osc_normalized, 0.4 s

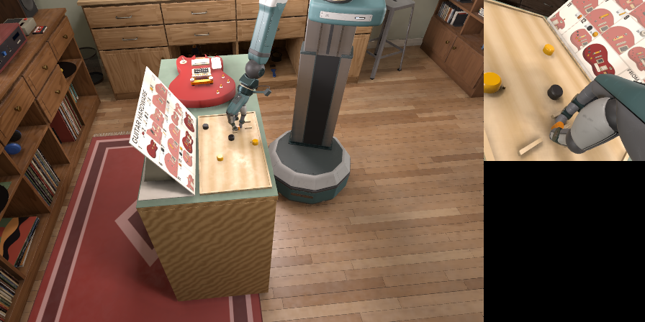R 589 -307 883, 7 8 -99, 76 -64 0, 0, tips 15 37 124, 17 58 125, 6 44 66. Base. Camera 1562 -25 1728, -67 -19 -72, -25 97 -2

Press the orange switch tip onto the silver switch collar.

[-0.140, -0.135, 0.294, 0.002, -0.003, -0.078, 0.99, 0.000, 0.000, 0.000, 0.000, 0.000, 0.000, 0.001, 0.004, -0.019, 0.000, 0.000, 0.000]
